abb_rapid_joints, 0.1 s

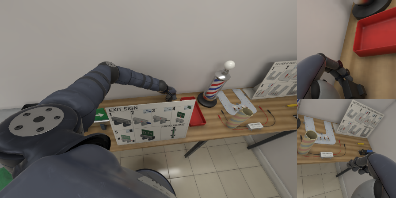R joints 3 95 7 123 77 -65 38, 460 -383 388, 0 0 -100, 100 0 0, 96, tips 15 -12 123, 21 106 124, 4 106 125, -13 107 122, -28 104 102. L joints 69 34 -107 68 50 -25 49, 642 206 45, 0 0 -100, -96 28 0, 29, tips 15 -24 124, 24 -67 125, 7 -67 125, -10 -41 57, -21 -41 52. Torso joints 780. Base. Head 34 52. Camera 113 42 724, 51 34 -79, 56 -83 0
T_ROB_R: MoveAbsJ [2.8,94.5,6.9,123.5,77.4,-65.3,37.9], vmax, fine, tool0;
T_ROB_R: g_MoveTo 96.0;
T_ROB_R: Set_thumb [15.0,-12.0,123.1];
T_ROB_R: Set_index [21.1,105.7,124.2];
T_ROB_R: Set_middle [4.0,106.2,125.3];
T_ROB_R: Set_ring [-12.5,106.7,121.6];
T_ROB_R: Set_little [-28.2,104.4,102.2];
T_ROB_L: MoveAbsJ [68.9,34.4,-107.4,68.4,49.9,-25.3,48.5], vmax, fine, tool0;
T_ROB_L: g_MoveTo 28.7;
T_ROB_L: Set_thumb [14.8,-23.6,124.3];
T_ROB_L: Set_index [23.5,-67.5,125.2];
T_ROB_L: Set_middle [6.7,-67.0,125.2];
T_ROB_L: Set_ring [-9.8,-41.3,57.2];
T_ROB_L: Set_little [-21.3,-40.7,52.1];
Set_torso [779.8];
Set_base [0.0,0.0,0.0];
Set_head [33.9,52.0];

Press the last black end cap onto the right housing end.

T_ROB_R: MoveAbsJ [3.0,94.3,6.8,123.6,77.2,-65.4,37.9], vmax, fine, tool0;
T_ROB_L: MoveAbsJ [73.1,36.7,-111.6,72.0,56.9,-24.1,41.8], vmax, fine, tool0;
T_ROB_L: g_MoveTo 13.7;
T_ROB_L: Set_thumb [15.9,-36.0,121.6];
T_ROB_L: Set_index [22.5,-60.1,123.4];
T_ROB_L: Set_middle [6.5,-60.5,123.2];
T_ROB_L: Set_ring [-10.6,-41.9,55.8];
T_ROB_L: Set_little [-21.2,-41.3,51.5];
